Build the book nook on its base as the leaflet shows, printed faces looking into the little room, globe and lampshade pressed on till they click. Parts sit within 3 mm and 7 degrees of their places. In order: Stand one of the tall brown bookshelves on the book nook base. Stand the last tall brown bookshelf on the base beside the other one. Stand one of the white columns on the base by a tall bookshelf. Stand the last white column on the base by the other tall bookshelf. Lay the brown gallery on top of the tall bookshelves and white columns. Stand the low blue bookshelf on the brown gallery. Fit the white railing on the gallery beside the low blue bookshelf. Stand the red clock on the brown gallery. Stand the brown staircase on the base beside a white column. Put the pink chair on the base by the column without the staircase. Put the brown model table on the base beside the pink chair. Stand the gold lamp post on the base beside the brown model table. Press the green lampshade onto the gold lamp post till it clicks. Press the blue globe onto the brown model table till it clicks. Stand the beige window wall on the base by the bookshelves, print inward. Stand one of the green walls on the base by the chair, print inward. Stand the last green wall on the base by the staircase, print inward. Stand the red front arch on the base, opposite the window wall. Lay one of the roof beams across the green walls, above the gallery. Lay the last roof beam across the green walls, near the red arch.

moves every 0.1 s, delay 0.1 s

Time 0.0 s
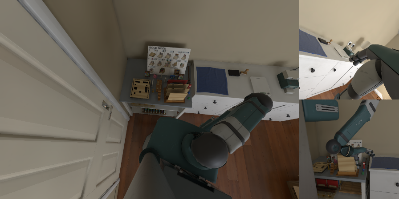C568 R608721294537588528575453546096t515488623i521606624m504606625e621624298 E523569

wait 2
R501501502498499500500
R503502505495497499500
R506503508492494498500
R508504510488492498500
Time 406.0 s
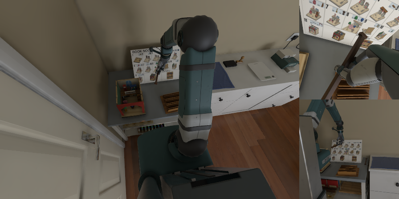C560 R516657395482580443524560576000t542549617i520548622m505540564e532548329 E490561

R476500496501476500500
R476500496500477500500
R475500496500477500500
R474500496500476500500
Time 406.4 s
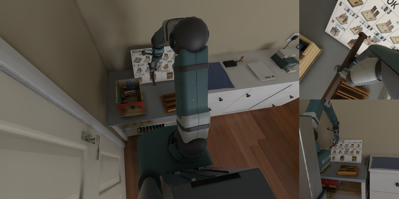C560 R506657394503580441495559580000t542549617i520548622m505540564e526548330 E490561

R475500496500476500500
R475500496500476500500
R474500496500476500500
R474500495500476500500
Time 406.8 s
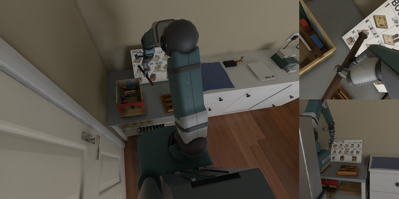C560 R496657392525580446466559573000t542549617i520548622m505540564e520550330 E490561

R474500495500476500500
R474499495500476500500
R474500495500476500500
R473500494501477500500
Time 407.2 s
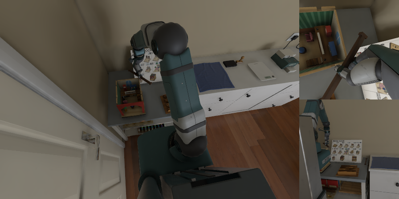C560 R485657391543580459442560556000t542549617i520548622m505540564e514552329 E490561

R473500494501477500500
R473500494500476500500
R473501493500476500500
R474502493500477500500
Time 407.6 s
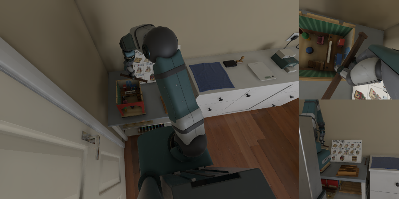C560 R474657389555580478426559532000t542549617i520548622m505540564e507554328 E490561

R476503493500478500500
R480505494500482500500
R484506495500486500500
R491510497500491500500
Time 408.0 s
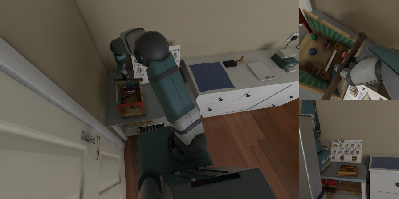C560 R464659387559580496420559508000t542549617i520548622m505540564e501556327 E490561

R496512499500496500500
R498508500
hold
hold
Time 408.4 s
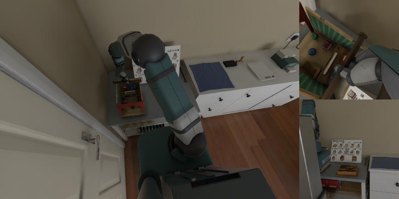C560 R462663386560580499420560503000t542549617i520548622m505540564e499558328 E490561

hold
R501502500
R502503499
R502504499500499500500
R502503499
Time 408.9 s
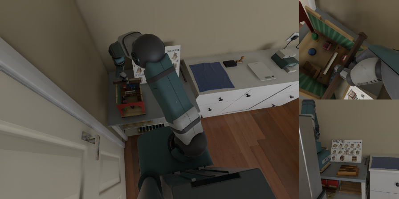C560 R462663386560580499420560503000t542549617i520548622m505540564e499558328 E490561

R501502500
hold
R500500500
hold
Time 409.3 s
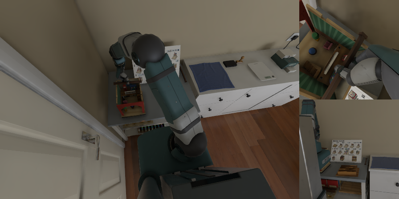C560 R462664386560580500420560502000t542549617i520548622m505540564e499559328 E490561

hold
R501502500
R501504500
R500504500
R500504500
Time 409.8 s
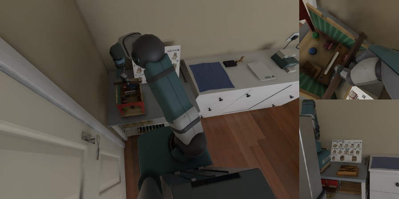C560 R463665386560580500420560502000t542549617i520548622m505540564e499559328 E490561

R500504500
R500504500
R500504500
R500505500
